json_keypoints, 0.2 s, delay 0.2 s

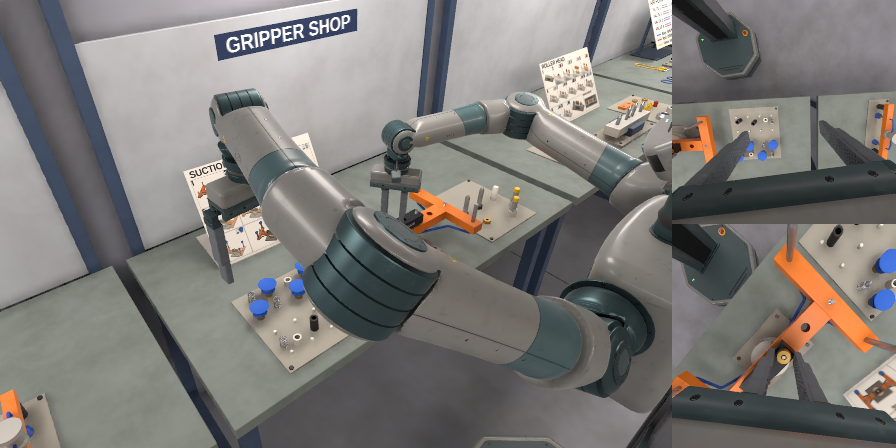R 653 -30 138, 0 0 -100, 87 50 0, 35. L 544 472 375, 0 0 -100, 0 100 0, 128. Base. Camera 9 785 887, 59 -55 -59, -69 -73 -2
{"right": {"points": [653.0, -29.7, 257.6, 629.2, -43.2, 137.6, 676.7, -16.0, 137.6]}, "left": {"points": [543.8, 472.0, 495.4, 543.7, 545.8, 375.3, 544.0, 397.8, 375.5]}, "base": [0.0, 0.0, 0.000]}

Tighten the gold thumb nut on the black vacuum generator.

{"right": {"points": [653.4, -29.0, 256.8, 651.7, -56.5, 136.8, 654.6, -1.9, 136.7]}, "left": {"points": [543.8, 472.2, 495.4, 543.7, 546.0, 375.3, 544.0, 398.0, 375.6]}}
